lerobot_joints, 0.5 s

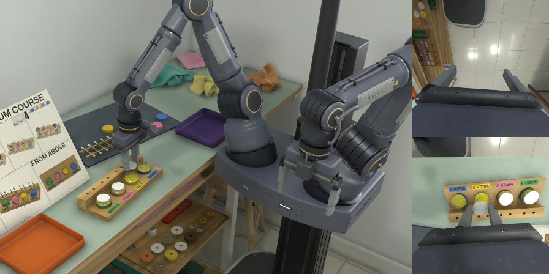R joints 7 18 -20 113 -18 43 69, 369 -370 82, 0 0 -100, 99 16 -1, 35. L joints -13 8 1 100 -20 78 19, 396 204 264, 0 0 -100, 0 100 0, 110. Torso joints 505. Base. Camera 1292 570 977, -69 -50 -52, -61 79 5
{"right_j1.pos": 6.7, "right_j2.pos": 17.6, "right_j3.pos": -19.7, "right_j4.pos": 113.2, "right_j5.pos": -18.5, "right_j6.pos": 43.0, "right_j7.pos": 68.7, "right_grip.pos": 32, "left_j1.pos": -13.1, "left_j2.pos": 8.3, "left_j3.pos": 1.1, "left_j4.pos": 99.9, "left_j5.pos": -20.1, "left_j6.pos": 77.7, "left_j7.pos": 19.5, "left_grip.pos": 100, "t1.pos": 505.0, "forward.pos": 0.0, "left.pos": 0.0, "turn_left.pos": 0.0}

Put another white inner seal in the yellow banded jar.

{"right_j1.pos": 7.3, "right_j2.pos": 20.1, "right_j3.pos": -19.6, "right_j4.pos": 113.5, "right_j5.pos": -18.0, "right_j6.pos": 40.0, "right_j7.pos": 68.8, "right_grip.pos": 25, "left_j1.pos": -13.1, "left_j2.pos": 8.3, "left_j3.pos": 1.1, "left_j4.pos": 99.9, "left_j5.pos": -20.0, "left_j6.pos": 77.7, "left_j7.pos": 19.5, "left_grip.pos": 100, "t1.pos": 505.0, "forward.pos": 0.0, "left.pos": 0.0, "turn_left.pos": 0.0}
